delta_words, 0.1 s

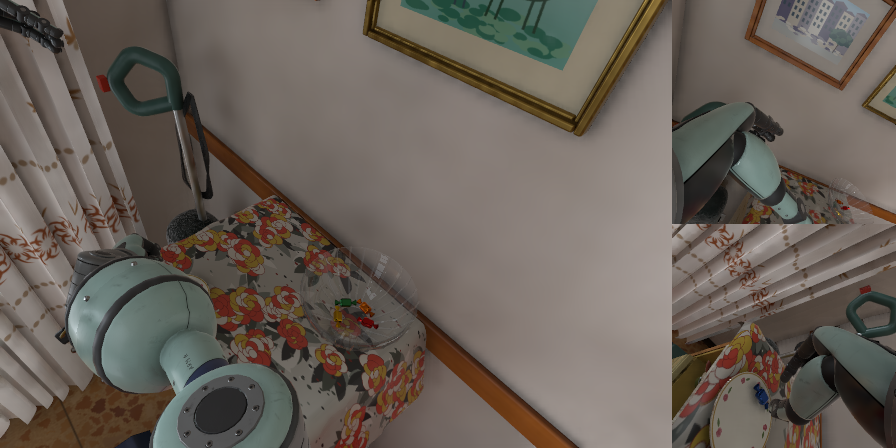R -253 583 434, 37 86 35, -62 -6 78, 13, tips 15 27 124, 15 67 125, 6 44 74, -10 40 66. L -405 245 543, 80 50 -34, -40 1 -92, 96, tips 15 12 123, 21 -106 124, 4 -106 125, -13 -107 122. Camera 1527, 7 70 71, 100 -10 0

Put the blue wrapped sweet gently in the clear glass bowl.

R right 7 down 21 away 11 cw 5 tipleft 3 open 1t500500500i500500500m500500500r500500500 L right 1 tipaway 0
